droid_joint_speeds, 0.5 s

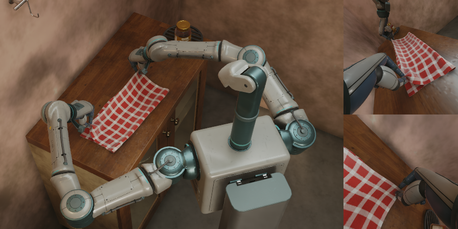R joints 109 -5 66 61 -71 -55 44, 625 176 965, 9 -11 -99, 77 63 0, 0, tips 17 42 121, 21 56 121, 5 30 75, -8 26 70, -18 29 63. L joints 105 108 81 110 -40 -78 -26, 422 412 964, 6 -6 -100, -70 71 -9, 0, tips 15 -40 123, 17 -54 121, 7 -33 71, -8 -29 64, -17 -31 56. Torso joints 779. Camera -656 421 2358, 59 -18 -79, -27 -96 1

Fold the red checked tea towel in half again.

[0.20, 0.17, 0.05, 0.28, 0.07, -0.10, 0.10, 1.00, 0.000, 0.000, 0.000, 0.000, 0.000, 0.000, 0.000, 0.000, 0.000, 0.000, 0.000, 0.000, 0.000, 0.000, 0.000, 0.03, 0.14, 0.23, 0.24, 0.08, -0.21, 0.30, 1.00, 0.000, 0.000, 0.000, 0.000, 0.000, 0.000, 0.000, 0.000, 0.000, 0.000, 0.000, 0.000, 0.000, 0.000, 0.000, -0.009]
